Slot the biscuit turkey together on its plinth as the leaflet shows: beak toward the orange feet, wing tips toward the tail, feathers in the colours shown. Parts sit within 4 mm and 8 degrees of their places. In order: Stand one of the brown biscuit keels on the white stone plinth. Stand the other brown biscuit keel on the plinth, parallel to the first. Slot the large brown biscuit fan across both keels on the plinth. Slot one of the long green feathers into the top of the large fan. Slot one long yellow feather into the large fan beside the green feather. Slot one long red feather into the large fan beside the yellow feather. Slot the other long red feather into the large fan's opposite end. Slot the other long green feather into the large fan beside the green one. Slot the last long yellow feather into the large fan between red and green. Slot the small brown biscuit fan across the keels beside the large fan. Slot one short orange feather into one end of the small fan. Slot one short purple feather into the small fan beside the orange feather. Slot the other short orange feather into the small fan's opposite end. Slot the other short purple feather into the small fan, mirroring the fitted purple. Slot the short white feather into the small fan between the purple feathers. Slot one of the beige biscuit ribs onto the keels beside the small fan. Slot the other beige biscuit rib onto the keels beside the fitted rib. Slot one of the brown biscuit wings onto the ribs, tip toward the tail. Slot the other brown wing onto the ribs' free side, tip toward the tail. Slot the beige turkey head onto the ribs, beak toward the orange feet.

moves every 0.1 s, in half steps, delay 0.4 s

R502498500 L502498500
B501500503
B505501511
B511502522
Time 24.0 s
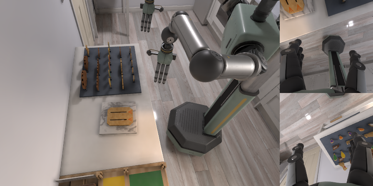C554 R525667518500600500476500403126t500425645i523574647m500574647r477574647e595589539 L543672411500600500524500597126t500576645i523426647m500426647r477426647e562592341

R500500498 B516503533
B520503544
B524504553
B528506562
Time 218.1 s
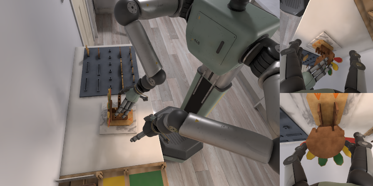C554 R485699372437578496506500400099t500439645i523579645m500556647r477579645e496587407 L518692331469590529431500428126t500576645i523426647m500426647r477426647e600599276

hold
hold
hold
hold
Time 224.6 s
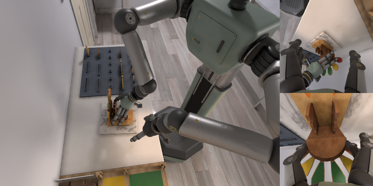C554 R479711369437578496505500400100t500439645i523590638m500557647r477599632e495596406 L518692331469590529431500428126t500576645i523426647m500426647r477426647e600599276

R500504502
hold
R500498502
L500500502
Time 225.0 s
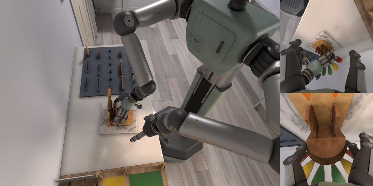C554 R479713369437578496505500400100t500439645i523590638m500557647r477599632e494600408 L518692331469590529431500428126t500576645i523426647m500426647r477426647e600599276

hold
hold
hold
hold
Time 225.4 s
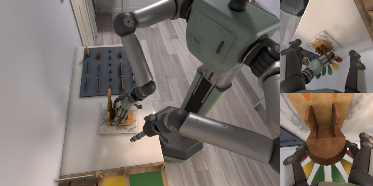C554 R479713369437578496505500400101t500439645i523590638m500558647r477599632e494601408 L518692331469590529431500428126t500576645i523426647m500426647r477426647e601600276

hold
hold
hold
hold
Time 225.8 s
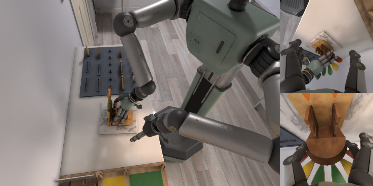C554 R479713369437578496505500400101t500439645i523590638m500558647r477599632e494601408 L518692331469590529431500428126t500576645i523426647m500426647r477426647e601600276

hold
Rt500506503i500508494m500500501r500501499
Rt500507503m500497502
Rt500507503
R502500502t500507503m500496502
Rt500507503m500496502
Rm500497502
Rt500507503i500501500m500498502
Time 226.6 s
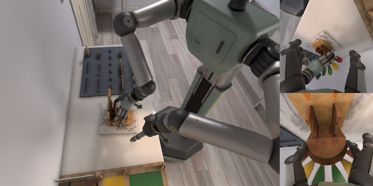C554 R479713369437578497505500400102t500440647i523596634m500560647r477600631e494601408 L518692331469590529431500428126t500576645i523426647m500426647r477426647e601600276

hold
hold
hold
hold
hold
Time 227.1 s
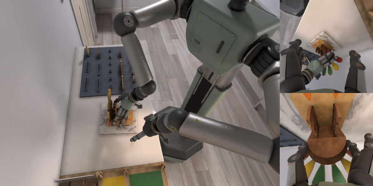C554 R479713370437578497505500400103t500441649i523599632m500561649r477600631e494601408 L518692331469590529431500428126t500576645i523426647m500426647r477426647e600600276

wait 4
Rt500495499m500505499
Rt500499500m500501500
hold
hold
Rt500501500m500500501
Rt500500501m500501500
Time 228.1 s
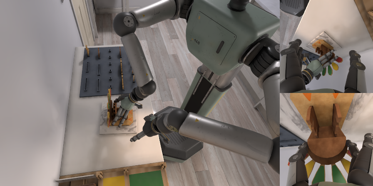C554 R479713370437578497505500400107t500439649i523598633m500563649r477600631e494601408 L518692331469590529431500428126t500576645i523426647m500426647r477426647e600600276

Rt500497500m500503500
Rt500492499i500502498m500506499r500501499
Rt500487496i500503497m500508498r500502499
Rt500490497i500503497m500506498
Ri500503498m500505498r500501499
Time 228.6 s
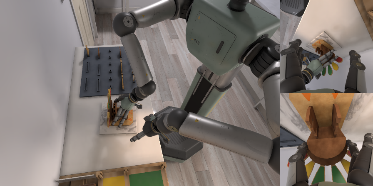C554 R479713369437578497505500400108t500437649i523598633m500563650r477600631e494601408 L518692331469590529431500428126t500576645i523426647m500426647r477426647e601600276

hold
Rt500500499r500501499
Rt500500499r500502498
hold
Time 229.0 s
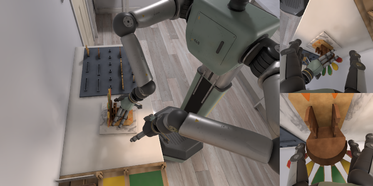C554 R479713369437578496505500400126t500427647i523601630m500570648r477603629e494601408 L518692331469590529431500428126t500576645i523426647m500426647r477426647e601600276

R504492504r500503497
R515482504
R526468503
R539452504e511470487
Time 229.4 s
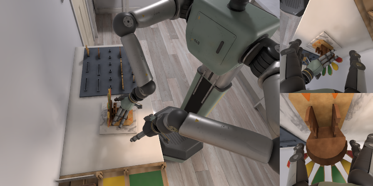C554 R479713369437578496505500400126t500426646i523603629m500573647r477600631e494601408 L518692331469590529431500428126t500576645i523426647m500426647r477426647e601600276

R545446503500500500500e521450476
R541454504e529444471
R531464505e529452475
R523472506e522464483
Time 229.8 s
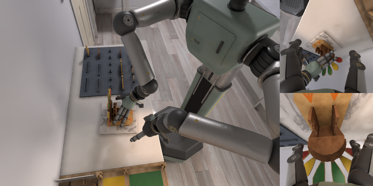C554 R482710370437578496506500400126t500425645i523603629m500573647r477599632e494599408 L518692331469590529431500428126t500576645i523426647m500426647r477426647e601600276

R513480505
R504490504
hold
hold
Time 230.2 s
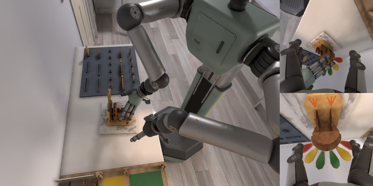C554 R490700370437578496506499400126t500424645i523603629m500573647r477600632e500588402 L518692331469590529431500428126t500576645i523426647m500426647r477426647e601600276

hold
hold
hold
hold
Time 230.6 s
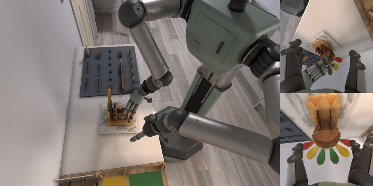C554 R492698370437578496506500400126t500424645i523603629m500573647r477600632e501585401 L518692331469590529431500428126t500576645i523426647m500426647r477426647e601600276

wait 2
B499501500
B496507500
B490516500
B484525500
B478533500
B474541500
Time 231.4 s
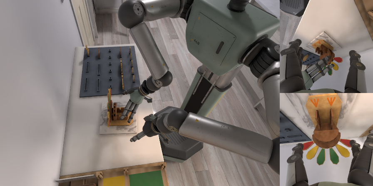C554 R492698370437578496506500400126t500424645i523603629m500573647r477600632e501585401 L518692331469590529431500428126t500576645i523426647m500426647r477426647e601600276

B470548499
B468552499
R502500500 B466554499
B465555500
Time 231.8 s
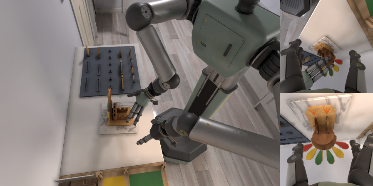C554 R502698366438578496506500400126t500424645i523603629m500573647r477600632e512585396 L528692327469591529431500428126t500576645i523426647m500426647r477426647e612600271

B464556500
B465555500
B467552499
B470546500
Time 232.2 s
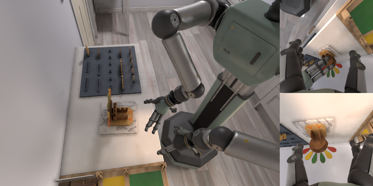C554 R526698354437578497505500400126t500424645i523603629m500573647r477600632e536585385 L552692315469590529431500428126t500576645i523426647m500426647r477426647e635600259

B474540500
B479533500
B485525500
B490516500
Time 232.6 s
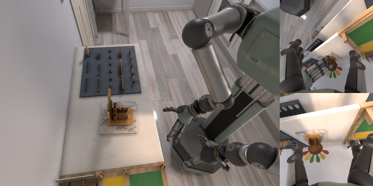C554 R552698342437578497505500400126t500424645i523603629m500573647r477600632e561586373 L578692303469590530431500428126t500576645i523426647m500426647r477426647e660600248

hold
hold
hold
hold
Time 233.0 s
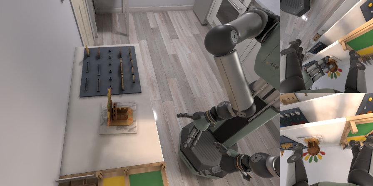C554 R568698335437578497505500400126t500424645i523603629m500573647r477600632e577586366 L594692296469590530431500428126t500576645i523426647m500426647r477426647e675600240

hold
hold
L502498502
R504504504500500498500
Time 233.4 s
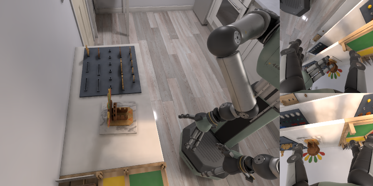C554 R569698334438578497505500400126t500424645i523603629m500573647r477600632e579586365 L595692296469591529431500428126t500576645i523426647m500426647r477426647e677600239

R514512502497498492500e483516514
R528518501495494489500e473530525
R540524500492492485500e466540534
R548528497490492481500e461550545
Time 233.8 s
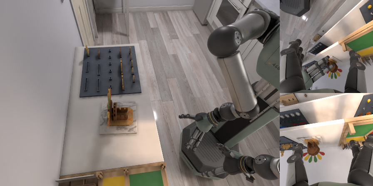C554 R570698334437578497505500400126t500424645i523603629m500573647r477600632e579586365 L595692295469590529431500428126t500576645i523426647m500426647r477426647e678600239

R552524494485494477500e456558555
R552522494483494478500e455568565
R546514497480494480500e456574577
R536510500476498481500e460584593
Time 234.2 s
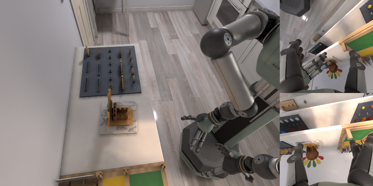C554 R575702333444583492509496400126t500424645i523603629m500573647r477600632e574591369 L595692295469591529431500428126t500576645i523426647m500426647r477426647e677600239

R521500504476500485500e467584602
R503494510475504491500e476582611
R486490520475508497500e487578618
R469486532480512502500e497572619
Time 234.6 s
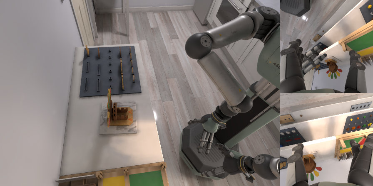C554 R586707331459589479511482402126t500424645i523603629m500573647r477600632e566605382 L595692295469590530431500428126t500576645i523426647m500426647r477426647e677599239

R454484543483514508500e505564620
R446484554485516512500e511552620
R441484565490516515500e516540613
R439482569494516519500e521528602
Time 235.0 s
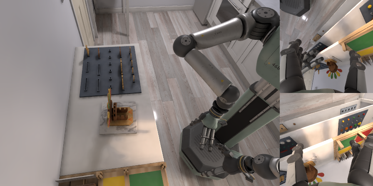C554 R587706332464586465506465407126t500424645i523603629m500573647r477600632e561623405 L595692295469590529431500428126t500576645i523426647m500426647r477426647e678600239

R445482570498514518500e524518590
R453482566502512518500e522510576
R460484557502510516500e520506558
R471486545502510514500e515502543
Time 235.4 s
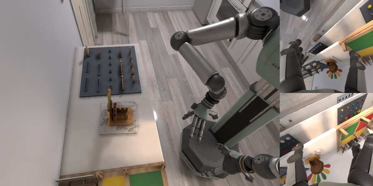C554 R575703344454580461499455410126t500424645i523603629m500573647r477600632e563634430 L595692295469590529431500428126t500576645i523426647m500426647r477426647e678600239

R481490532503506510500e511502527
R492492517
R499496506500502502500
hold
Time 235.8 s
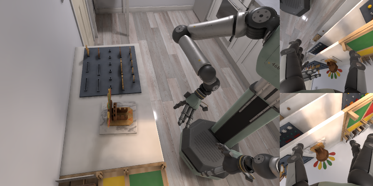C554 R564699358441573466497455411126t500424645i523603629m500573647r477600632e568637447 L595692296469591529431500428126t500576645i523426647m500426647r477426647e678600239

hold
hold
hold
hold
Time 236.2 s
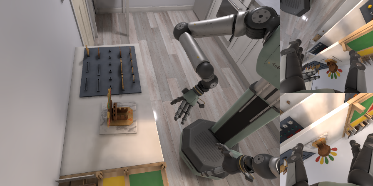C554 R561698363436571469496456410126t500424645i523603629m500573647r477600632e570636452 L595692296469591529431500428126t500576645i523426647m500426647r477426647e677600239

R504498498
R505500493496502496500
R509500487493504493500e502508500
R510500483491508491500
R514502478487510487500e510524495
R515502472482512484500e510518503
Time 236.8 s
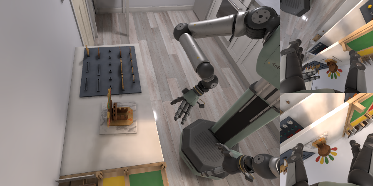C554 R561698363436570469496456410126t500424645i523603629m500573647r477600632e570637451 L595692296469591529431500428126t500576645i523426647m500426647r477426647e677600239

R517500468480514480500e514526500
R518498464478516478500e520532496
R516498462475520475500e524534499
R514496460473522471500e528538501
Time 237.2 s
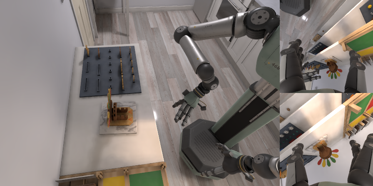C554 R563699359440573467488450414126t500424645i523603629m500573647r477600632e571641450 L595692295469591529431500428126t500576645i523426647m500426647r477426647e678600239

R510494461470526469500e533542504
R506492463466528469500e537544506
R498492468466530467500e542544512
R489490475464534466500e548546513
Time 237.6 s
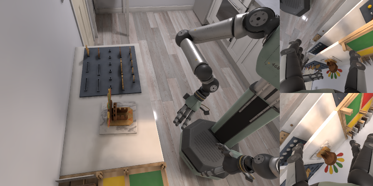C554 R566700351448576462468441426126t500424645i523603629m500573647r477600632e575647450 L595692295469591529431500428126t500576645i523426647m500426647r477426647e678600239

R480488482462538466500e554544516
R469492493462540466500e558544518
R458494507462542466500e565540521
R448498522462544466500e571538524 L502498502
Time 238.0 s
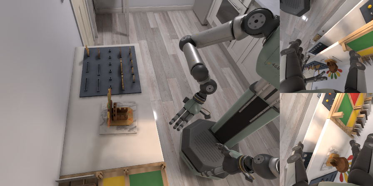C554 R566699343457577453440437451126t500424645i523603629m500573647r477600632e583657451 L595692295469591529431500428126t500576645i523426647m500426647r477426647e678600239

R440500539464546470500e573534526
R432506560465550472500e577530528
R428512580467552475500e580524529
R428516598470552479500e582518529
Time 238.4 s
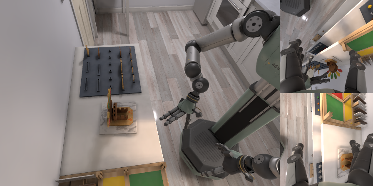C554 R560697340462573444415448490126t500424645i523603629m500573647r477600632e596666455 L595692295469591529431500428126t500576645i523426647m500426647r477426647e678600239

R428520617472554483500e584512529
R434524634476554486500e582508529
R442524647479552488500
R449522659481550492500
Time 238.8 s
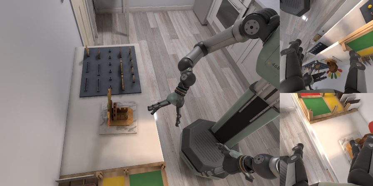C554 R545699353456567440410471534126t500424645i523603629m500573647r477600632e613673461 L595692296469591529431500428126t500576645i523426647m500426647r477426647e678600239

R460520667485548496500
R472514668490546499500
R482510667492544501500
R491504660494540503500
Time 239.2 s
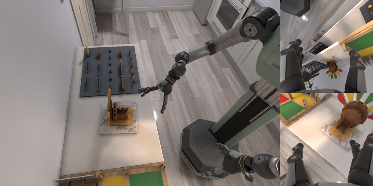C554 R530704381441562448429491570126t500424645i523603629m500573647r477600632e630674468 L595692296469591529431500428126t500576645i523426647m500426647r477426647e678600239

R498498649496534504500e552480518
R503494636498530504500
R507492620500526504500e538480514
R511490599500522504500
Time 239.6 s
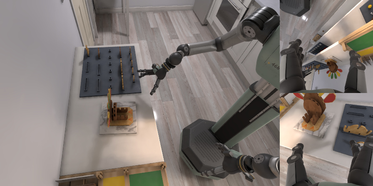C554 R523707419428560465457500590126t500424645i523603629m500573647r477600632e646671474 L595692296469591529431500428126t500576645i523426647m500426647r477426647e678600239

R511488581502518504500e527488509
R510490557502512504500
R506492536500508502500
R504496518500504502500
